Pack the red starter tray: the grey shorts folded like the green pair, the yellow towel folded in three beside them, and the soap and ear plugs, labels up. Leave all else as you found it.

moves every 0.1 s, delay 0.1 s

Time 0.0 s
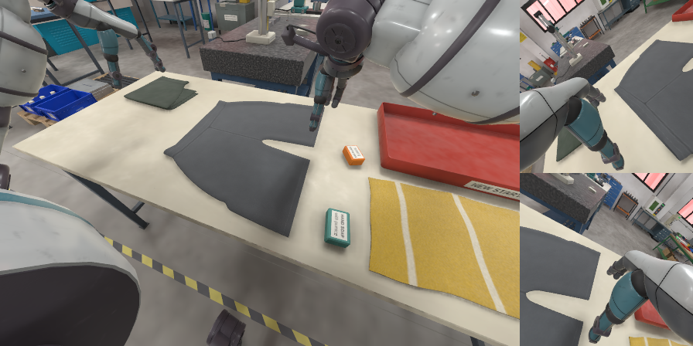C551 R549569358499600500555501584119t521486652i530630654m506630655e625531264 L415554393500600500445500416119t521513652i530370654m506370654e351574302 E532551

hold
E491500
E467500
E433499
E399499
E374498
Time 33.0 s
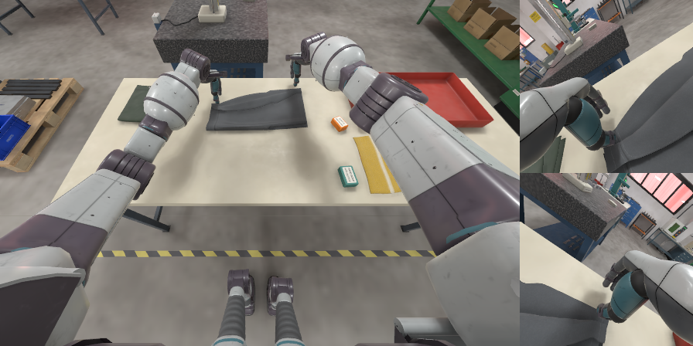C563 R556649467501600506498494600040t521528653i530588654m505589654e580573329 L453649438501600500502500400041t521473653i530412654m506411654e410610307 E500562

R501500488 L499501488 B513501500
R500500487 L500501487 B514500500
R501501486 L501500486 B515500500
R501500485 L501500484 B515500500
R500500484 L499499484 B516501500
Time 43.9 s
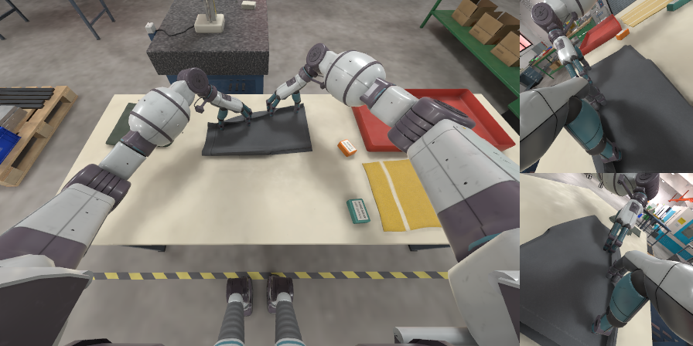C563 R537653412499600499400499492100t521497653i530618655m506618654e603580318 L477652394501600500403501476100t521503653i530382655m506382654e394611296 E500562

hold
hold
hold
L500500500
hold
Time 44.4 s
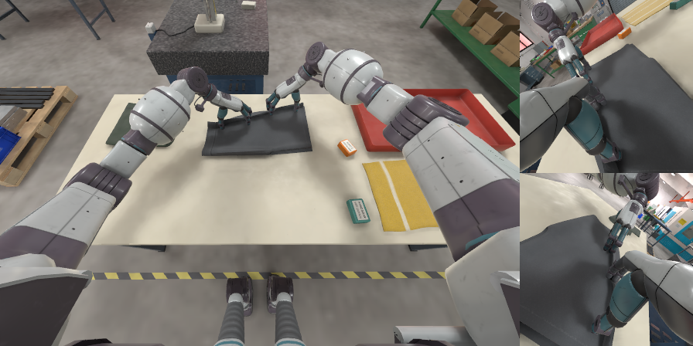C563 R536653414499600499400498491100t521497653i530618655m506618654e601580319 L476652396501600500403501476100t521503653i530382655m506382654e394611297 E500562

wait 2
R500500501 L500500501
R500500504 L500500504
R499500507 L499500508500499500500
R499500509 L498500511
R499500510 L498500513500498500500
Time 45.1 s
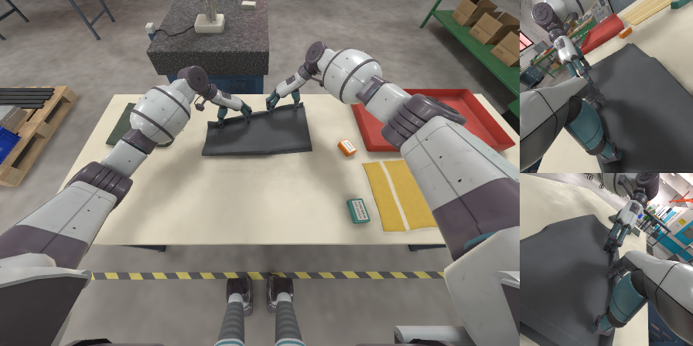C563 R536653415498600499400498491100t521497653i530618655m506618654e599580320 L476652397501600500403501475100t521503653i530382655m506382654e395610298 E500562

R499500511 L498499514
R499500511501500499500 L498499514501498501500
R500500512 L497500514
R499500512 L498500513500498500500
R499500512 L498499513500498500500
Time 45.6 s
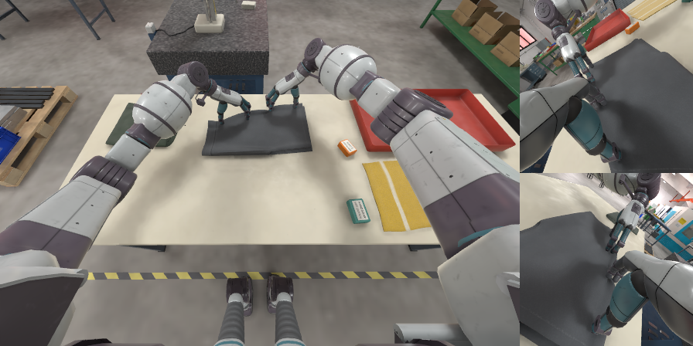C563 R536653421499600500400499491100t521497653i530618655m506618654e592578323 L475652404501600501404501472100t521503653i530382655m506382654e398609302 E500562

R499500511 L498500513
R500499509 L498500512501499500500
R500500507 L498500510501498500500
R500500504501500500500 L499499506
hold
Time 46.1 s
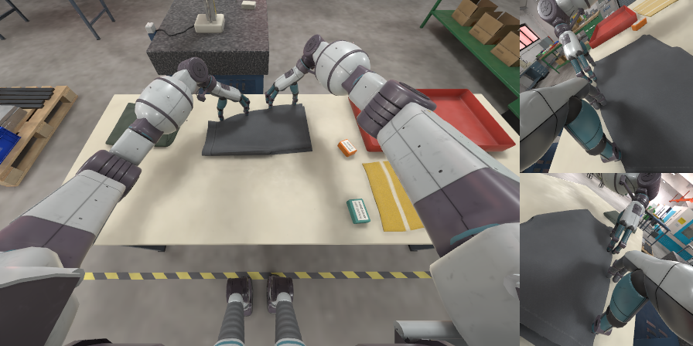C563 R536653426499600500400499491100t521497653i530618655m506618654e583576327 L475652410501600501405501470100t521503653i530382655m506382654e402607305 E500562

hold
hold
R500494498t500502500i500498500m500498500 L500497500500501500500t500497500i500502500m500502500
R499488496500501500500t500505500i500495500m500495500 L501493501500502500500t500494500i500505500m500505500
R500483493t500508500i500495500e522495496 L501489501500503500500t500494500i500505500
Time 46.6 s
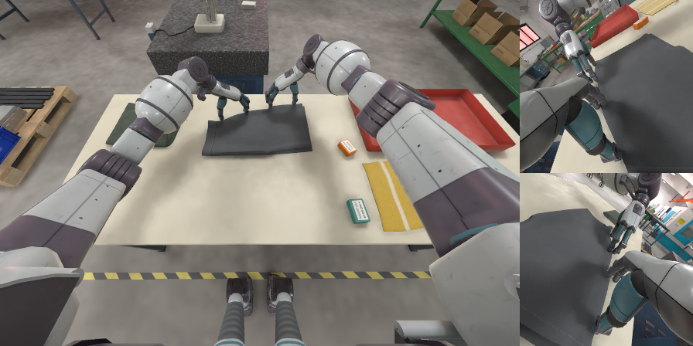C563 R536652426499600501400499491100t521498653i530618655m506618654e584576327 L475651411501600501405501469100t521502653i530382655m506382654e402607305 E500562

R500484489t500505500i500495500m500495500 L502489500500503500500t500494500i500505500m500505500
R500486486499501500500t500504500i500495500m500495500 L502490500499503500500t500495500i500505500m500505500
R499489483t500501500i500499500m500499500 L502491500499503500500t500498500i500501500m500501500
R498491478t501515500i500490500m500495500 L503492501500503500500t501485500i500510500m500505500
R496492471500501501500t500501500i500498500m500499500 L504493501500503500500t500499500i500502500m500501500
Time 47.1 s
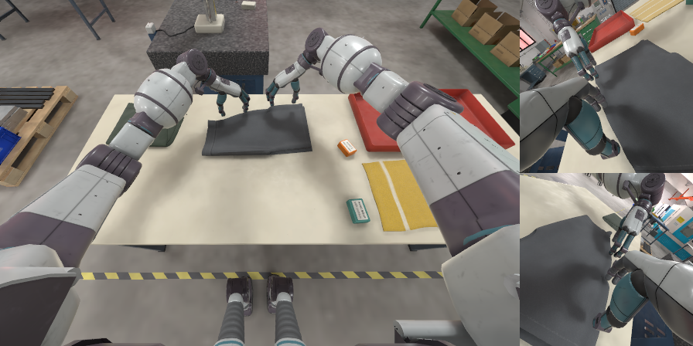C563 R535644420500600500400500493085t521505653i530610654m506610654e597575323 L475646411501600500403501475084t521494653i530390655m506390654e403604308 E500562

R495494461t500503500i500497500m500498500e541505479 L508495500500504500500t500493500i500505500m500504500
R494494455500501501500t500495500i500503500e543503477 L511495499500504500500t500506500i500497500m500501500
R493495450499501501500 L514496499500504501500t500504500m499500500
R491497449499501501500 L516497499500503501500m500499500
R489497453499501501500 L518497499500503500500
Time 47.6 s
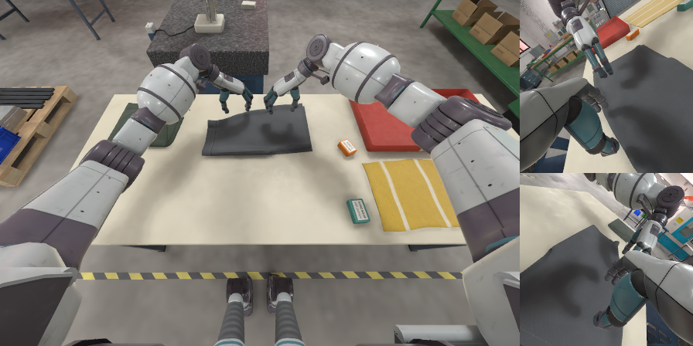C563 R532641400500600501400500495079t521509654i530608655m506609654e616577312 L480643411501600501402501481077t522490653i530393655m506392654e405603310 E500562

R488499458499501501500e522501483 L519499499500504500500
R485501463499501500500 L519500499500504500500
R482501468499501500500 L521500499500504500500
R478502470499501501500 L522502498500504500500
R476502472499501501500 L523501499500504500500
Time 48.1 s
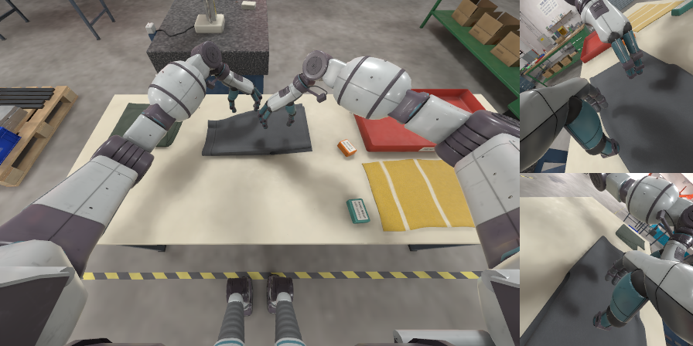C563 R524640379500600501400500497080t522508654i530608655m506609654e627578303 L490643410501600500401501488080t521492653i530392655m506392654e412603313 E500562

R476502475 L523501499500503500500
R478502478500501500500 L521502499500503500500
R481503483500501500500 L519503499500503500500
R485504486500501500500e498501501 L517503499500504500500
R489505490500501501500e499501501 L513503499500504500500
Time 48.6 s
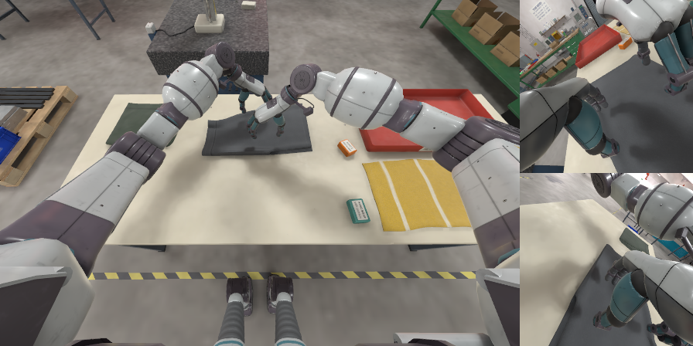C563 R512641367500600500400500499080t522508654i530608655m506609654e626581302 L501644409501600500400501494080t521492653i530392655m506392654e419602316 E500562

R492506493500501501500 L511505499500503500500
R494509494 L508507499500502500500
R494509496500501500500 L507508499500503500500
R496510497 L506509499500503500500e505498502
R497510498500501500500 L505510499500502500500
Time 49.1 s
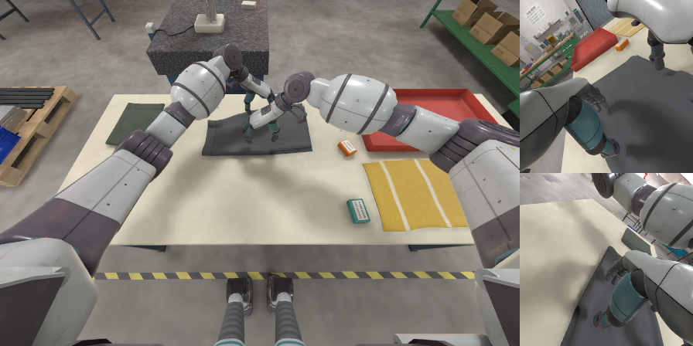C563 R508645363499600500400499501080t522508654i530608655m506609654e625582302 L506646409501600500400501500080t521492653i530392655m506392654e424602317 E500562

hold
hold
hold
R500500500 L500500500
R500501500
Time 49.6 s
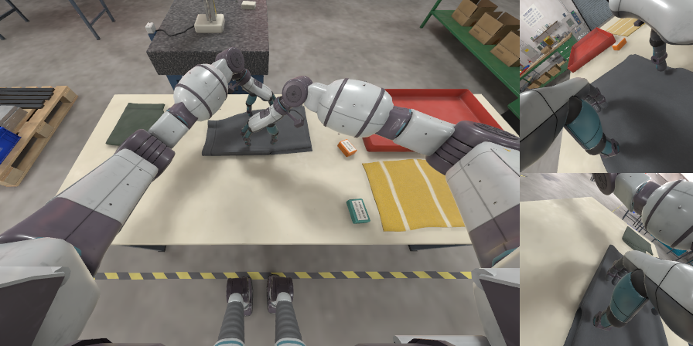C563 R507647363499600500400499502080t522508654i530608655m506609654e625583302 L507649408501600500400501501080t521492653i530392655m506392654e425602317 E500562

R500503500 L500502500
R500506500 L500503501
R500508499 L500504500
R500507499 L500504500
R500507499 L500504500500501500500
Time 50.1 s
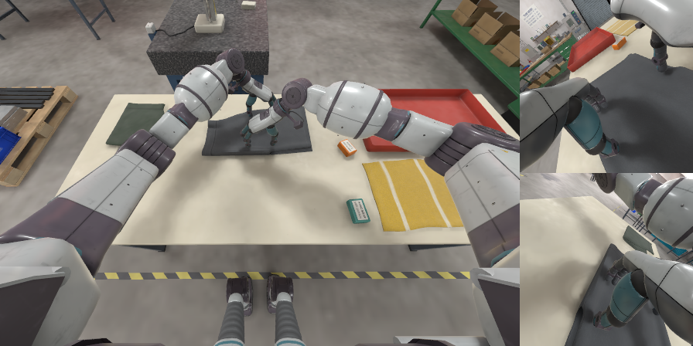C563 R507650362499600500400499502080t522508654i530608655m506609654e624585302 L508650408501600500400501501080t521492653i530392655m506392654e425603317 E500562

R500507500 L500504500
hold
R500501500
hold
hold
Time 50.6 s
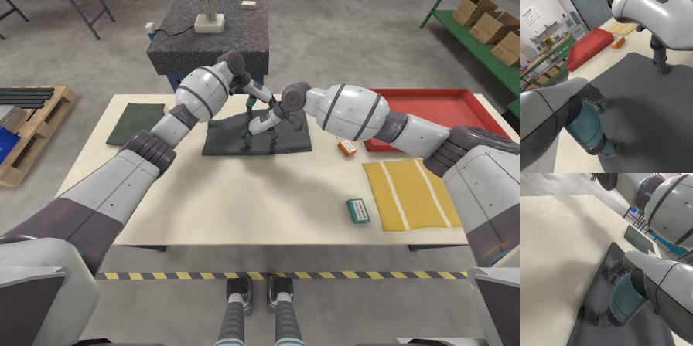C563 R507652362499600500400499502080t522508654i530608655m506609654e624586301 L508652408501600500400501502080t521492653i530392655m506392654e426603317 E500562

hold
R500502500 L500502500
R500503500 L500504500
R500504500 L500505500
R500504500 L500504500
R500504500 L500504500
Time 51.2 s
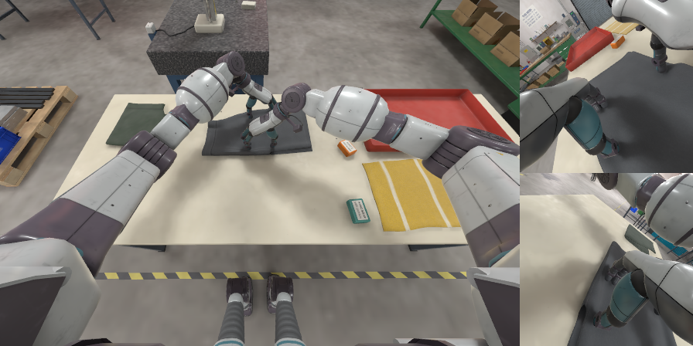C563 R507653362499600500400499502080t522508654i530608655m506609654e624586301 L508653409501600500400501502080t521492653i530392655m506392654e426603317 E500562

R500504500
R500504501
R500505501 L499504500
R500505500
hold
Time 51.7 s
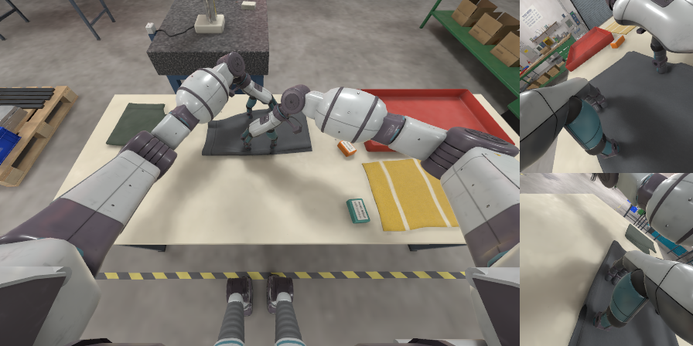C563 R507654363499600500400499502080t522507653i530608655m506608654e624587302 L508653409501600501400501502080t521492653i530392655m506392654e426604317 E500562

R501504501 L500505501
hold
Rm499500500 Li500499500
Rt500500499 Lt500499500m499499501
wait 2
Rt500503500i501498500m500498500 Lt500497500i500501500m500501500
Rt500507500i500495500m500495500 Lt500494500i500505500m500505500
Rt500508501
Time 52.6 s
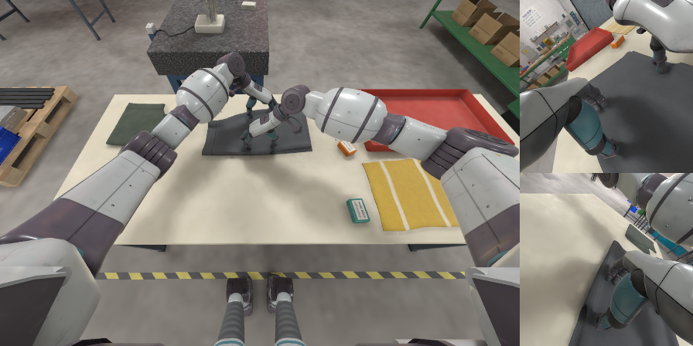C563 R507654363499600500400499502080t521507652i530608654m505608654e624587301 L508653409501600501400501502080t521492653i530392655m506392654e426604318 E500562

Ri500494500m500495500 L499504500t500494500i500505500m500505500
Rt500506500i500495500m500495500 L499504500t500494500i500505500m500505500
R500504500t500505500i500495500m500495500 Li500505500m500505500
Ri500495500m500495500 Lt500495500i500505500m500505500
Rt500505500i500495500m500495500 Lt500495500i500505500m500505500
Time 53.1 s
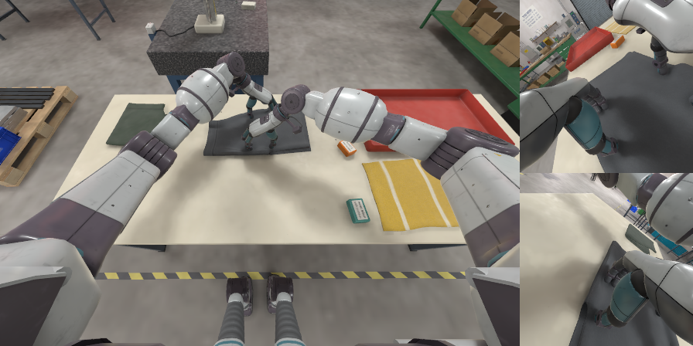C563 R507654363499600500400499502068t521513653i530602654m506602654e624587301 L508653409501600501400501502069t521488653i530399655m506398654e426604317 E500562

Ri500495500m500495500 L500505501t500495500i500505500m500505500
Ri500495500m500495500 Lt500495500i500505500m500505500
Rt501505500i500495500m500495500 Lt500495500i500505500m500505500
Ri500495500m500495500 L499504500t500495500i500505500m500505500
R501505501t501505500i500495500m500495500 Lt500495500i500505500m500505500
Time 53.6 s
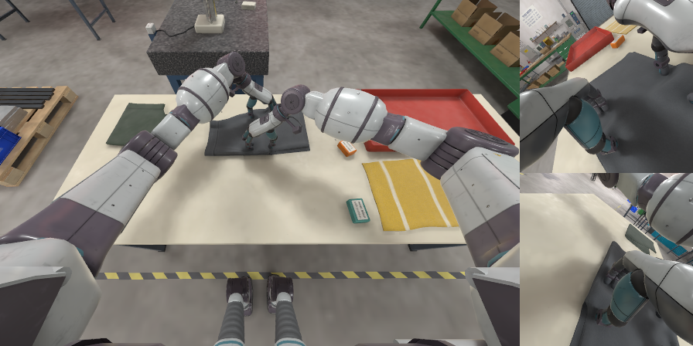C563 R507654363499600501400499502060t521516653i529597655m505596654e624587302 L508653409501600501400501502060t521485653i530404655m506404654e426603318 E500562

Rt501505500i500495500m500495500 L499505500t500495500i500506500m500504500
Ri500495500m500495500 Lt500495500i500506500m500504500
R501504500t500505500i500495500m500495500 Lt500495500i500506500m500504500
Rt500505500i501495500m500495500 L499505501t501495500i500506499m500504500
Rt500505500i501495500m500495500 Lt501495500i500507499m500504500
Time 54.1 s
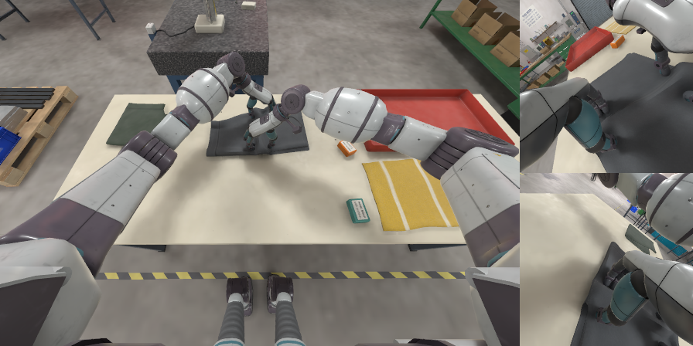C563 R507654363499600500400499502051t521519653i529591655m505590655e624587302 L508653409501600501400501502050t521481653i530411655m506410654e426604317 E500562

R500505501t501505500i500495500m500495500 Lt500495500m500504500
Rt501505500i500495500m500495500 Lt500495500i500504500m500504500
Rt501505500i500495500m500494500 Lt500495500i500504500m500504500
R501504500t500506500i500495500m500494500 Lt500494500i500504500m500504500
Rt500506500i500495500m500494500 Lt500494500i500505500m500504500
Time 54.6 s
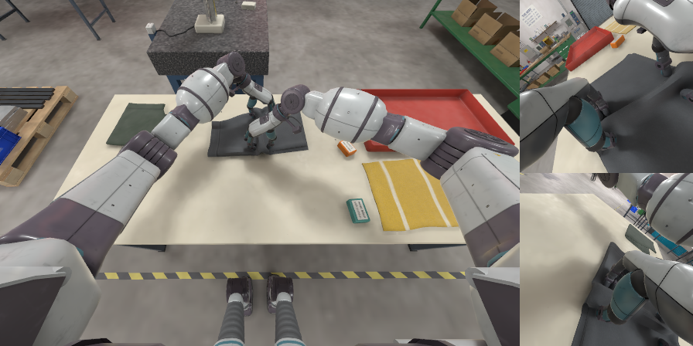C563 R507654363499600501400499502041t521523653i530585655m506584655e624587302 L508653409501600500400501502041t521477653i530416655m506415654e426603318 E500562

Rt500506500i500495500m500494500 Lt500493500i500505500m500504500
Rt501506500i500495500m500494499 Lt500493500i500505500m500504501
R501505501t501506500i500494500m500493499 Lt500493500i500506500m500504501
Rt501507500i500494500m500494500 Lt500493500i500506500m500505500
Rt501507500i500494500m500494500 L500505500t500493500i500506500m500506500
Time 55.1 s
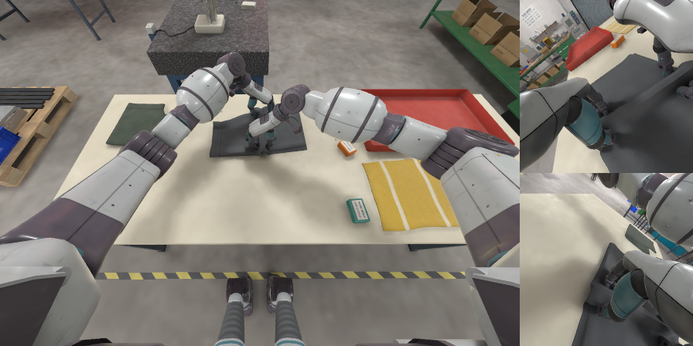C563 R507654363499600501400499502028t521528654i530577655m505576655e624587302 L508653409500600500400500502029t521471654i529422655m506421655e426603318 E500562

R500504500t500507500i500494500m500494500 Lt500493500i500507500m500506500
Rt500508500i500494500m500493500 Lt500493500i500507500m500505500
Rt500508499i500494499m500493499 L499505501t500495499i500508499m500506499
Rt501509499i500493499m500493499 Lt500498499i500509499m500506500
R501505501t501503499i500494500m500492499 Lt500498499i500505499m500506500
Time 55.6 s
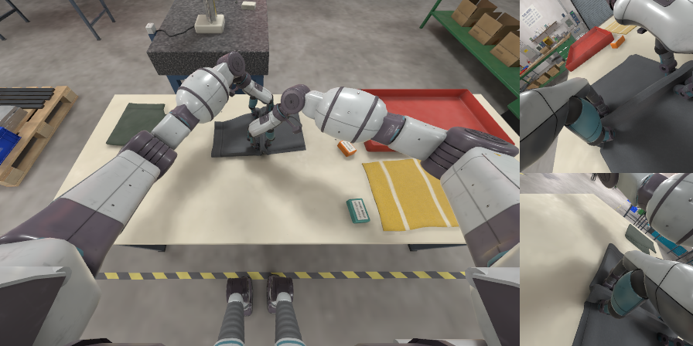C563 R507654363499600501400499502013t521535654i529569655m505568656e624587302 L508653409501600500400501502016t521466654i530429656m506428655e426603318 E500562

Rm501498499 Lm500505500
Ri500494499 Lm500506500
Rt502519496i500490496m501493497 Lm500506500
R501504500t503532489i499482491m501488494 Lt500490498i500508497m500503498
Rt505543483i499476487m501484492 Lt502475493i499518493m501507495
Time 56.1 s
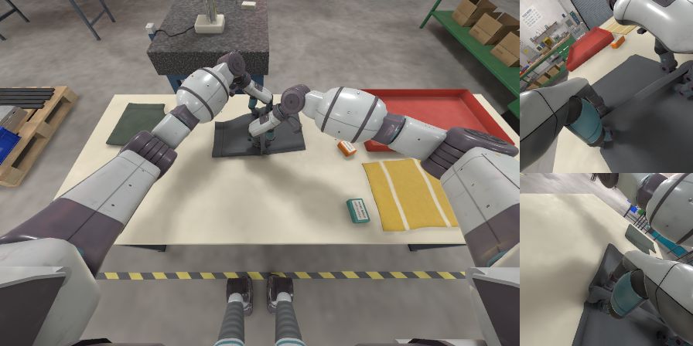C563 R507654363499600501400499502008t521536654i530563655m506566655e624587302 L508653409501600500400501502011t522466654i530433655m506436656e426603318 E500562

Lt503462486i499525489m501510493
L499504500t504461485i499526488m501512494
R501505500i500474487
Rm501484492 L499505501t504463485i499526488
Lt504462484i499527487m502513493
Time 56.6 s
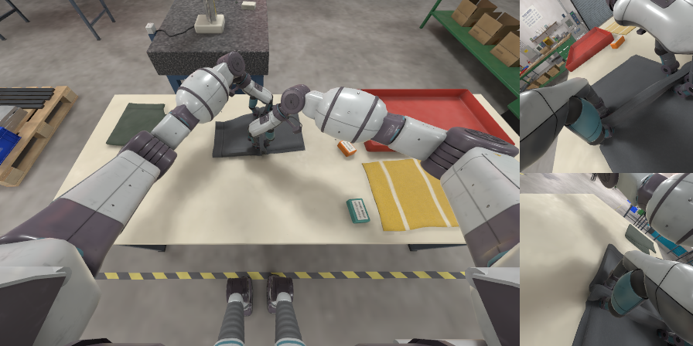C563 R507654363499600501400499501004t520541653i529564655m506565655e624587301 L508653409501600500400501502003t522460653i529437655m505437654e426603317 E500562

Rt506540483i499473487 Lt504461484m502514493
Li498527487
hold
Ri499473487m505485493 Lm497514493
L499505501t503459483m497514493
